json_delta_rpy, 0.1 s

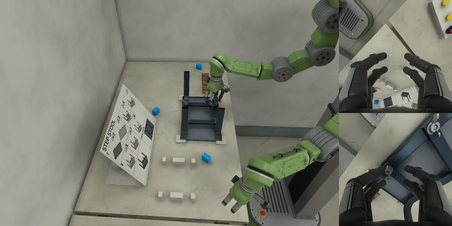R 506 -212 940, 0 0 -100, 68 73 0, 43, tips 18 -32 145, 18 28 146, -18 26 146, -18 -31 146. L 468 403 1003, 13 -11 -99, 67 74 0, 37, tips 18 26 146, 18 -27 146, -18 -26 146, -18 27 146. Base. Camera 646 819 1874, 8 -70 -71, -100 -7 -4

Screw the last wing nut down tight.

{"right": {"position": {"x": 4.3, "y": 1.7, "z": 0.2}, "grip": 0.57, "thumb": {"thumb_x": 0.0, "thumb_y": -4.4, "thumb_z": 0.3}, "index": {"index_x": 0.0, "index_y": 5.2, "index_z": 0.1}, "middle": {"middle_x": 0.0, "middle_y": 5.8, "middle_z": 0.1}, "ring": {"ring_x": 0.0, "ring_y": -3.3, "ring_z": 0.7}}}
